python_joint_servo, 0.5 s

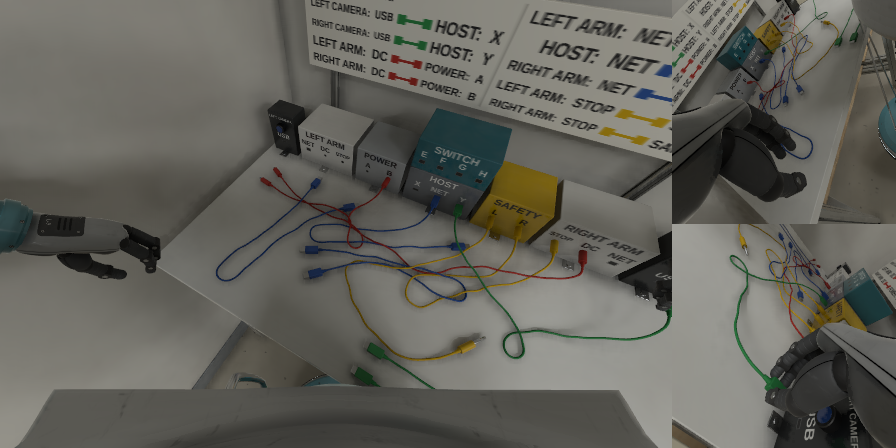R joints 98 98 -123 66 145 -68 -115, 277 -617 66, 8 -3 -100, 50 87 1, 11, tips 15 35 124, 24 61 125, 7 60 125. L joints 28 105 -44 129 121 -38 -55, 311 330 152, 0 0 -100, -42 91 0, 28, tips 15 -25 124, 24 -68 126, 6 -68 125. Torso joints 352. Base. Head 0 55. Camera 125 0 547, 57 0 -82, 0 -100 0
right.servo_j([1.702, 1.709, -2.144, 1.153, 2.523, -1.183, -2.010])
right.gripper.move(0.011)
right.move_thumb(0.015, 0.035, 0.124)
right.move_index(0.024, 0.061, 0.125)
right.move_middle(0.007, 0.060, 0.125)
left.servo_j([0.493, 1.831, -0.772, 2.255, 2.109, -0.665, -0.968])
left.gripper.move(0.028)
left.move_thumb(0.015, -0.025, 0.124)
left.move_index(0.024, -0.068, 0.126)
left.move_middle(0.006, -0.068, 0.125)
torso.move(0.352)
base.move(0.000, 0.000, 0.000)
head.move(0.001, 0.965)

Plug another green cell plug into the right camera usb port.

right.servo_j([1.628, 1.513, -2.280, 0.905, 2.763, -1.242, -2.219])
right.gripper.move(0.000)
right.move_thumb(0.018, 0.058, 0.115)
right.move_index(0.022, 0.050, 0.121)
right.move_middle(0.006, 0.048, 0.120)
left.move_index(0.024, -0.068, 0.125)
left.move_middle(0.007, -0.068, 0.125)
